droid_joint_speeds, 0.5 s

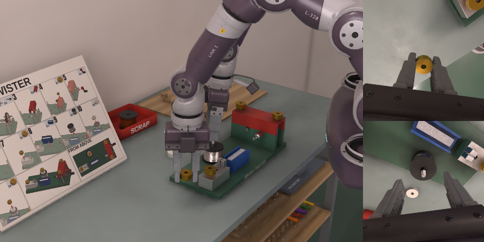R joints -16 34 9 112 0 19 1, 437 -81 104, 9 2 -100, -26 96 0, 70. L joints -3 25 28 95 -1 32 111, 448 171 108, 0 1 -100, -96 -29 0, 28. Torso joints 691. Base. Camera 194 1313 790, 21 -88 -43, -97 -23 2

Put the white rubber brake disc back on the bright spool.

[0.12, 0.32, -0.17, -0.52, -0.01, 0.52, -0.12, 0.41, 0.00, 0.00, 0.00, 0.00, 0.00, 0.00, 0.00, 0.80, 0.000, 0.000, 0.000, 0.000]
